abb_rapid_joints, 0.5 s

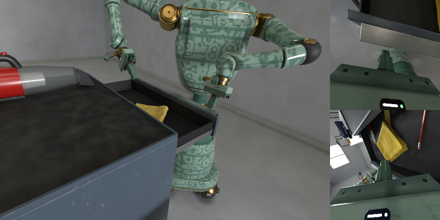R joints 32 118 -84 133 -138 -23 119, 276 -378 1001, 60 52 -61, -45 -41 -79, 0. L joints 81 17 -105 111 81 -82 80, 370 -13 908, 18 -18 -97, -71 -70 0, 0. Torso joints 382. Camera 1074 -196 1241, -89 -2 -45, -6 100 8
T_ROB_R: MoveAbsJ [31.9,118.0,-83.7,132.7,-138.2,-23.0,119.0], vmax, fine, tool0;
T_ROB_R: g_MoveTo 0.0;
T_ROB_L: MoveAbsJ [80.8,16.8,-105.0,111.4,80.7,-82.2,80.5], vmax, fine, tool0;
T_ROB_L: g_MoveTo 0.0;
Set_torso [382.4];

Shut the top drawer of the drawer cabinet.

T_ROB_R: MoveAbsJ [31.9,117.9,-83.7,132.6,-138.1,-23.1,118.9], vmax, fine, tool0;
T_ROB_L: MoveAbsJ [79.8,15.7,-104.0,109.0,77.8,-80.4,79.3], vmax, fine, tool0;
T_ROB_L: g_MoveTo 0.1;
